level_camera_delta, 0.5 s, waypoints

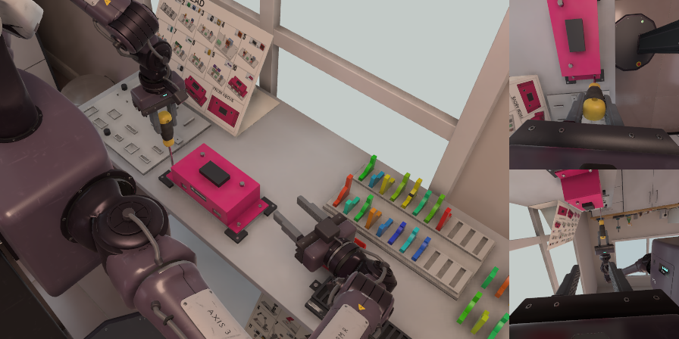R 69 801 553, -62 6 78, -78 -4 -62, 50. L -211 838 824, 0 100 0, -80 0 -61, 31. Base. Camera 1038, 0 77 63, 100 0 0

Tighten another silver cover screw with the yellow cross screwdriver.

R500500501 L497501500500371500469 B500500500
